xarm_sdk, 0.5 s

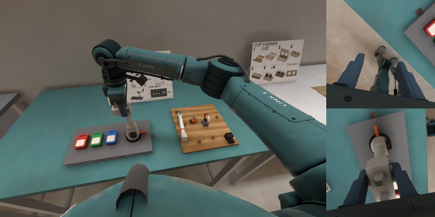R 472 75 207, 0 1 -100, -100 0 0, 42. L 310 420 248, 0 0 -100, 52 -85 0, 55. Base. Head -10 45. Camera 109 -14 552, 70 -12 -71, -17 -99 0
right.set_servo_cartesian([471.6, 74.8, 206.7, -180.0, 0.5, -90.2])
right.set_gripper_position(321)
left.set_servo_cartesian([309.6, 419.6, 247.9, 179.8, -0.1, 31.3])
left.set_gripper_position(422)
base.move(0.0, 0.0, 0.0)
head.move(-9.7, 45.1)

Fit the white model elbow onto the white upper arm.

right.set_servo_cartesian([471.5, 73.8, 225.2, -180.0, 0.4, -89.7])
right.set_gripper_position(437)
left.set_servo_cartesian([309.9, 419.7, 247.7, 179.8, 0.0, 31.3])
